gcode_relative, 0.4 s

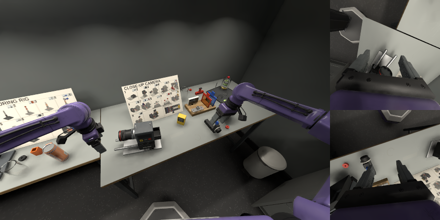R 522 -323 1038, 0 24 -97, -26 94 23, 62. L 409 300 1041, 0 -1 -100, 87 50 -1, 82. Base. Camera 131 -3 1536, 70 -3 -71, -4 -100 0

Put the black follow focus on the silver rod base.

T1 G91 G1 X8.9 Y-47.2 Z-54.1 A-9.8 B-0.2 C3.6 S62.4
